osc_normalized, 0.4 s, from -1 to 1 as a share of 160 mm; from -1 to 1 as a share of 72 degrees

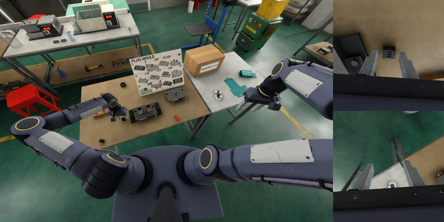R 290 -427 318, 0 0 -100, 27 96 0, 58. L 444 290 38, 0 0 -100, 6 100 0, 42. Base. Camera 39 -6 786, 50 -5 -86, -9 -100 0

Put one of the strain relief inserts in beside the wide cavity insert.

[0.000, 0.000, 0.000, 0.000, 0.000, 0.000, -0.05, -0.003, 0.000, -0.056, 0.000, 0.000, 0.000, 0.24, 0.000, 0.000, 0.000]
